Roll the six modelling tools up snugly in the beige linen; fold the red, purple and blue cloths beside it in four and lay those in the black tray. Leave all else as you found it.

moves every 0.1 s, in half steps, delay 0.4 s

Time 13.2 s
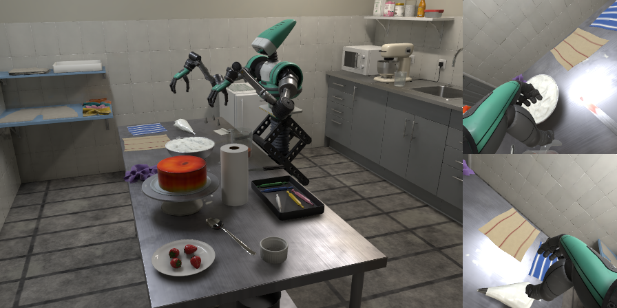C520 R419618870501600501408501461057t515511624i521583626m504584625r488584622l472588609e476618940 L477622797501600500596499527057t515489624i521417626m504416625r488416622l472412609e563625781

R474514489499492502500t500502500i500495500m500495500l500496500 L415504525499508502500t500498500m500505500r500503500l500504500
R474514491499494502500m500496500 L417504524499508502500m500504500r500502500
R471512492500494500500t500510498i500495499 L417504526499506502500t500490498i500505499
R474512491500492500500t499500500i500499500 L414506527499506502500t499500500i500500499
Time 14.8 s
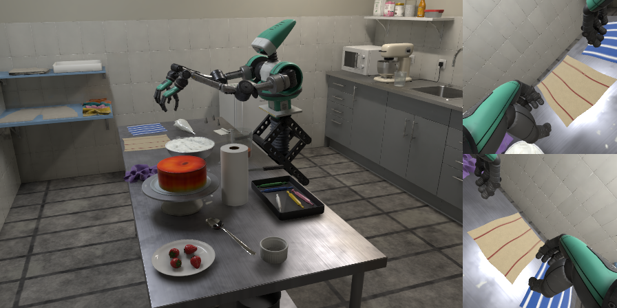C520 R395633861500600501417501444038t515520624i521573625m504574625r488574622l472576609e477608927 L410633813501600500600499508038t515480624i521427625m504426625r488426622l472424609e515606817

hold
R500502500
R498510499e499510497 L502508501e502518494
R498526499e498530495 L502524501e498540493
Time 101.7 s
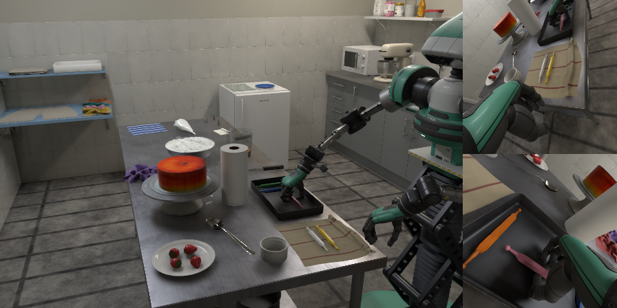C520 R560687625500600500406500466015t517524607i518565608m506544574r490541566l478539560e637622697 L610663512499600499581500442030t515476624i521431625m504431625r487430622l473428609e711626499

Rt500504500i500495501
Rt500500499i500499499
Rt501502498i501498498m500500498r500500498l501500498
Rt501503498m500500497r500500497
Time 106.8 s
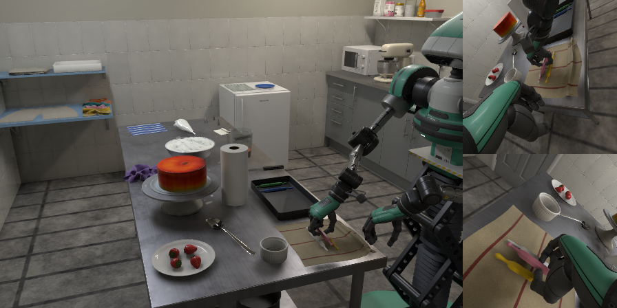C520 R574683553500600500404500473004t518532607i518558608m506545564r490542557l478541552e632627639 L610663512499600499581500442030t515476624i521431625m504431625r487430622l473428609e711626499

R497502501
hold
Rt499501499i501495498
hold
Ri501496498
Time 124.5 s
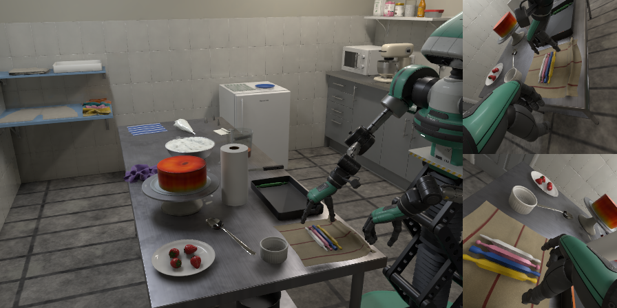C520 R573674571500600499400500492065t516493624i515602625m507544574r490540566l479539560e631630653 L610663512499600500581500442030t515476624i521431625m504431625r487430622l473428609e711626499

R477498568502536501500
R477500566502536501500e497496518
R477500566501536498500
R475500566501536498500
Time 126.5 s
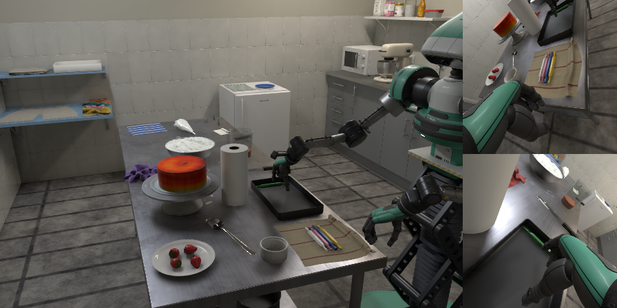C520 R549673644500600500462500592065t515492624i515602625m507544574r490540566l479539560e629628669 L610663512499600499581500442030t515476624i521431625m504431625r487430622l473428609e711626499

R495506517502506501500
R497502510
R499500504
R499500502
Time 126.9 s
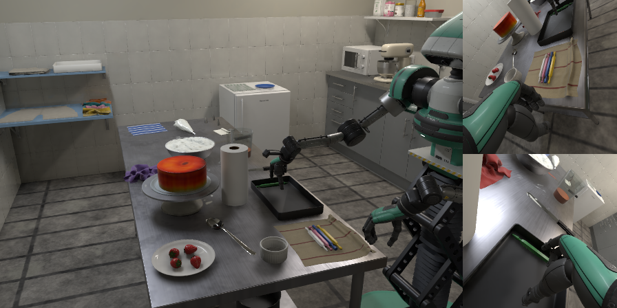C520 R546676652500600500471501596065t515492624i515602625m507544574r490540566l479539560e628627670 L610663512499600499581500442030t515476624i521431625m504431625r487430622l473428609e711626499

hold
Ri501502500
hold
R500502500
R496506501
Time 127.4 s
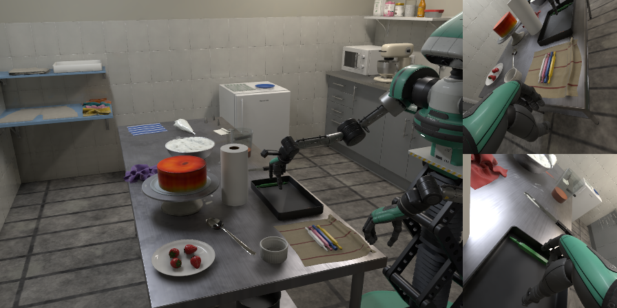C520 R546676653500600500472500596065t515492624i515600625m507544574r490540566l479539560e628626670 L610663512499600499581500442030t515476624i521431625m504431625r487430622l473428609e711626499

R494508500
R494510500500502500500i500502499
R496510501
R497510503
R497510503
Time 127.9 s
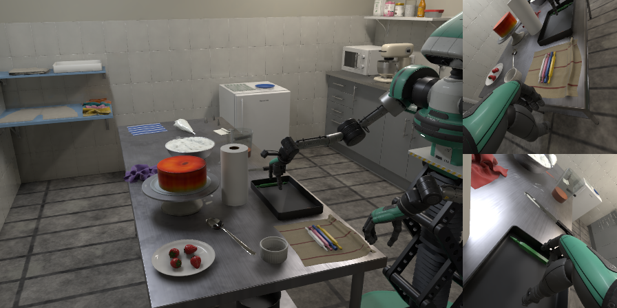C520 R545677653500600500472500596065t515492624i515601625m507544574r490540566l479539560e627626669 L610663512499600499581500442030t515476624i521431625m504431625r487430622l473428609e711626499

R499510502
R500510500
R500510500
R500506500i499500500
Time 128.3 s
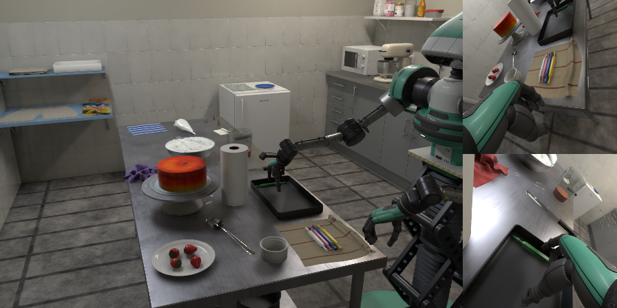C520 R544679653500600500473500596066t515492624i516602625m507544574r490540566l479539560e627626668 L610663512499600499581500442030t515476624i521431625m504431625r487430622l473428609e711626499

R500502500i499499500
Ri499497501
Ri500499501
Ri500501500
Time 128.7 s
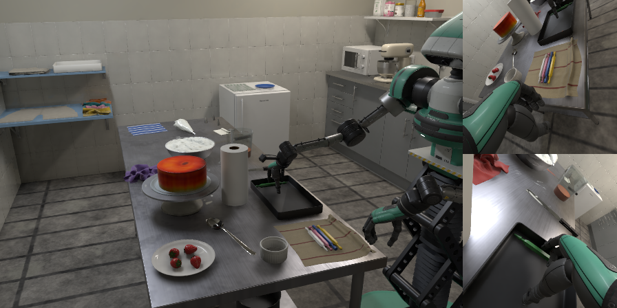C520 R544681653500600500473500596066t515492624i515602625m507544574r490540566l479539560e627626667 L610663512499600499581500442030t515476624i521431625m504431625r487430622l473428609e711626499

Rt500501500i501498500
R501500498t500507500i500492500
R502502494t500511500i500491500
R502504492t500511496i500494498
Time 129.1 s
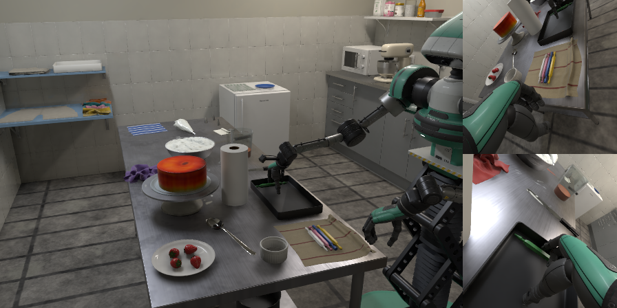C520 R544681653500600500473500596065t515492624i515601625m507544574r490540566l479539560e627626667 L610663512499600499581500442030t515476624i521431625m504431625r487430622l473428609e711626499

R502506494t500509492i500493492
R502506494t500505499i500496500l500500499
R502504492t500498502i500500499l500501500
R502502492t500500498i500499496
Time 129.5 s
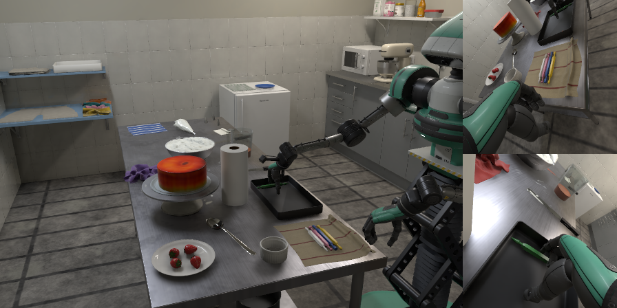C520 R544682652500600500473500596049t515503624i515590626m507544574r490540566l479539560e627626666 L610663512499600499581500442030t515476624i521431625m504431625r487430622l473428609e711626499

R502504494t500502498i501499501
R501504496t500507498i500496502m500500498r500501498l500500498
Rt500507498i500495501m500500497r500500497
Rm500500497r500500497l501500497
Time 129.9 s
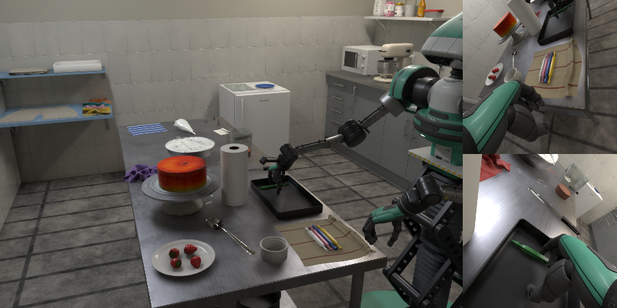C520 R545683651500600500473500596044t515506622i515586622m507544574r490540566l479539559e627627665 L610663512499600499581500442030t515476624i521431625m504431625r487430622l473428609e711626499

Rt500502498m500500497r500500497
Rm500500497r500500497l500500498
Rt500498500i501500500m500500497r500500497l500500498
R499504502t500499500i501499500m500500497r500501497l500500498
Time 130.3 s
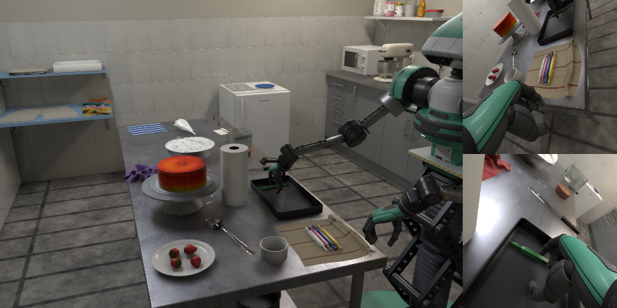C520 R545683650500600501473499596034t515514619i515582622m507544571r490540563l479540557e627627665 L610663512499600499581500442030t515476624i521431625m504431625r487430622l473428609e711626499

R499506504i501498500m500500497l500501498
R498510506i500498500m500500497l500501498
R498512506498498499500i500499500r499501499
R498514506r499501499l500501499
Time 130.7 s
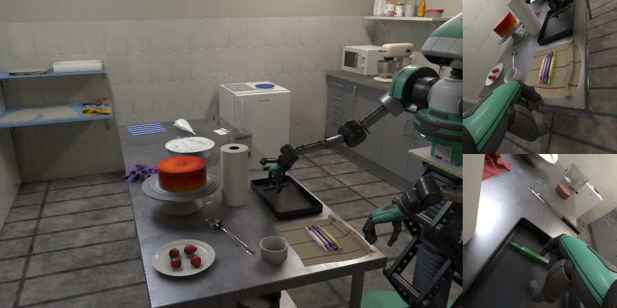C520 R545683650500600500473500596034t515514618i515582622m507544567r491540560l479540555e627627665 L610663512499600499581500442030t515476624i521431625m504431625r487430622l473428609e711626499

R498518506496500499500t500501500
Rt500501499i501501500r500501499
hold
hold
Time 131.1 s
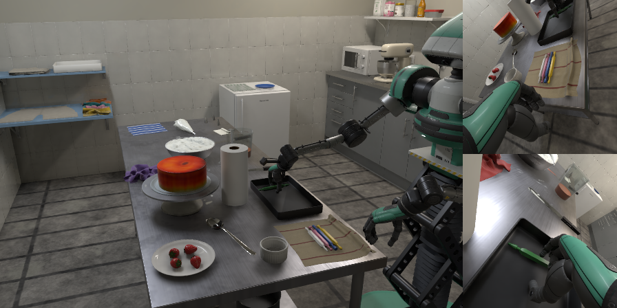C520 R544683651499600501472499596033t515514618i515579621m507544565r490541558l478541553e627627665 L611663512499600500581500442030t515476624i521431625m504431625r487430622l473428609e711626499

R499516502i501502500
Rt500500499
hold
hold
Rt500500499i500501501
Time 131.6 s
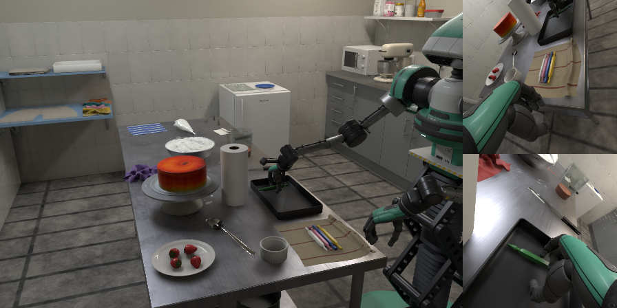C520 R544684652499600500473499596031t515515617i515578619m507544565r490542557l478542552e628627665 L611663512499600500581500442030t515476624i521431625m504431625r487430622l473428609e711626499

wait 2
Ri501501500
hold
Rt500501499
hold
Rt500501499i501501501
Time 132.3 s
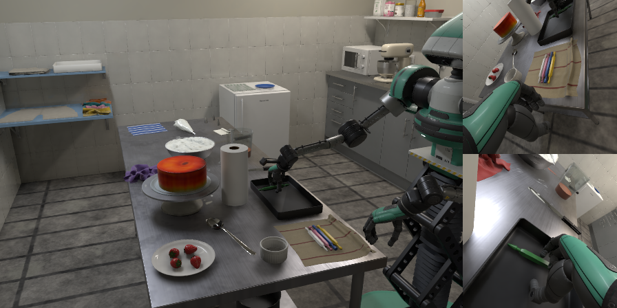C520 R544684652499600500473499596031t515515615i515578618m507544565r490542557l478542552e628627665 L611663512499600499581500442030t515476624i521431625m504431625r487430622l473428609e711626499

Ri501500500
Rt500500499
hold
Rt500501499i501500500
R500508500t500501499i500500499
hold
Rt500500499
Rt500500499i500499500
Rt500500499
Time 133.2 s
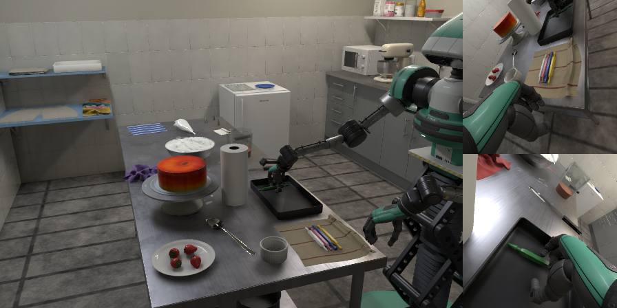C520 R544685652499600500473500596029t516517613i516578615m507544565r490542557l478542552e628627665 L610663512499600499581500442030t515476624i521431625m504431625r487430622l473428609e711626499

Rt500501499i500499500
hold
Rt500500499i500499500
Rt500500499
Ri501499499
R502502501t500499500
R502494501500496500500t500500499
R502486501500494500500i500499500
R501488503500492500500t500501499
R501494503500492500500
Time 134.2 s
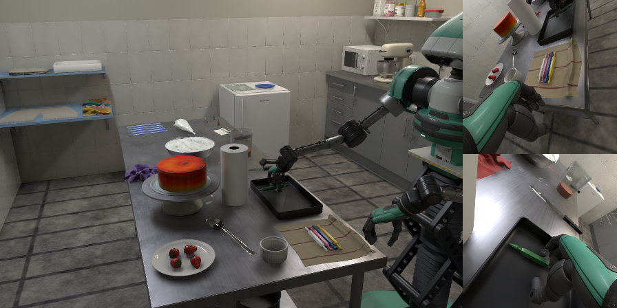C520 R544685652500600499473501596028t515518610i516578613m507544565r490542557l478542552e628627666 L610663512499600499581500442030t515476624i521431625m504431625r487430622l473428609e711626499

R501500503500492500500t501500497i500500495m500500510r500498509l501498507
R501502503500494500500
Rt500501498i500500496
Rt500501499i500502500
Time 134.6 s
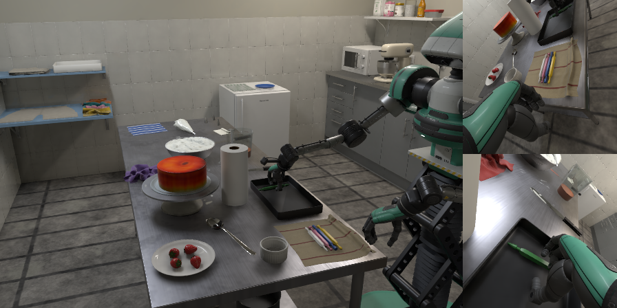C520 R545683652500600500468500595027t515518609i516577613m507544565r490542557l478542552e629628668 L610663512499600499581500442030t515476624i521431625m504431625r487430622l473428609e711626499

Rt500504499i500498499m500500499r500500499
Rt501500500i500498500m499500500r500499500
R499500502t500501500i500497499m500500499r500500499
R499506502t500502500i500496499m500500497r500500497l500500497
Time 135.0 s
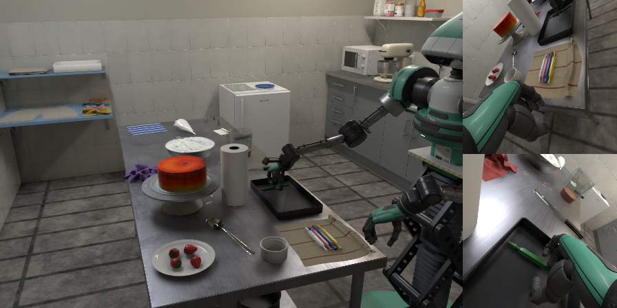C520 R545684652500600500465500594027t516519607i516577608m507544574r490540566l479539559e629628669 L610663512499600499581500442030t515476624i521431625m504431625r487430622l473428609e711626499

R499510504500498500500t500499500i500499500m500500501r500501500l500499500
R501512504r500500501
R501510504m500500502l500500502
R499506502i500501500r500500501
